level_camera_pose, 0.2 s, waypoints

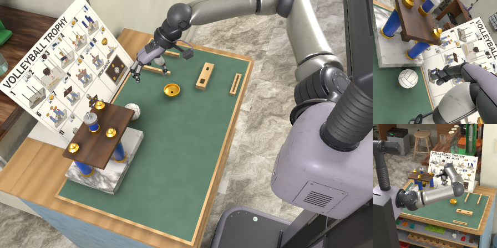R -109 687 644, 0 100 0, -96 0 -27, 70, tips 12 -2 105, 20 80 106, 5 81 106, -8 34 55. Base. Camera 866, 0 83 56, 100 1 0
R473672411500600500404500473070t500500500i500500500m500500500r500500500 B500500500

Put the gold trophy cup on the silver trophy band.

R478681418500600500404500473070t500501500r500499499
